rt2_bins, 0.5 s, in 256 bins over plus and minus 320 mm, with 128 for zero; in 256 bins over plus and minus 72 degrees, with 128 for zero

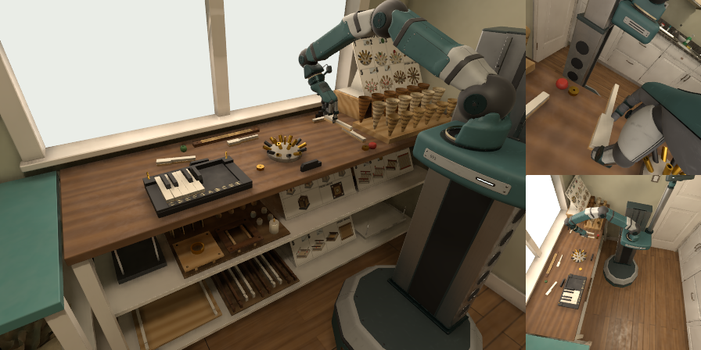R 81 -506 118, -18 1 -98, 15 99 -2, 31, tips 16 15 124, 15 77 125, 7 44 63. Base. Camera 890 353 574, -43 -73 -54, -86 51 0

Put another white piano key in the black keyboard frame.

0 128 128 128 128 128 128 212 128 128 128 128 128 128 128 128 128 141 128 128
